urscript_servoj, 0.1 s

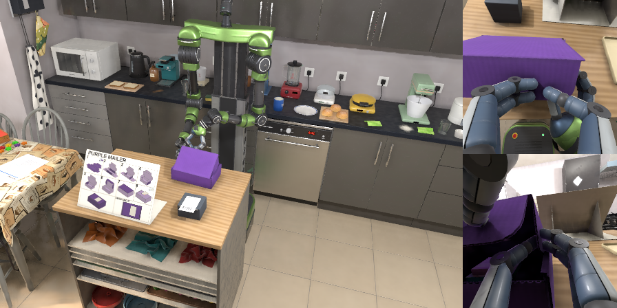R joints -5 -19 86 127 -52 -50, 501 -118 106, 97 7 24, 7 -100 0, 0, tips 0 -6 144, 12 7 145, -12 9 146. L joints -40 -10 122 14 -58 108, 461 -56 143, 68 -5 -73, -7 -100 0, 9, tips 0 13 129, 12 -12 130, -12 -14 132. Torso joints 728. Base. Camera 2192 637 1249, -82 -22 -52, -28 96 4
servoj([-0.0825, -0.3374, 1.4962, 2.2102, -0.9146, -0.8806]) # right
rq_move(255) # right
set_thumb([0.000, -0.006, 0.144]) # right
set_index([0.012, 0.007, 0.145]) # right
set_middle([-0.012, 0.009, 0.146]) # right
servoj([-0.6988, -0.1732, 2.1265, 0.2528, -1.0103, 1.8907]) # left
rq_move(237) # left
set_thumb([0.000, 0.013, 0.129]) # left
set_index([0.012, -0.012, 0.130]) # left
set_middle([-0.012, -0.014, 0.132]) # left
set_torso([0.728])
set_base([0.000, 0.000, 0.0000])

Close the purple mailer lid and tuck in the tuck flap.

servoj([-0.0821, -0.3392, 1.5002, 2.2066, -0.9152, -0.8756]) # right
rq_move(254) # right
set_thumb([0.000, 0.016, 0.131]) # right
set_index([0.012, -0.013, 0.136]) # right
set_middle([-0.012, -0.013, 0.134]) # right
servoj([-0.7051, -0.1824, 2.1085, 0.2382, -0.9588, 1.8805]) # left
rq_move(232) # left
set_thumb([0.000, 0.016, 0.131]) # left
set_index([0.012, -0.012, 0.131]) # left
set_middle([-0.012, -0.014, 0.131]) # left
set_base([0.000, 0.000, 0.0003])
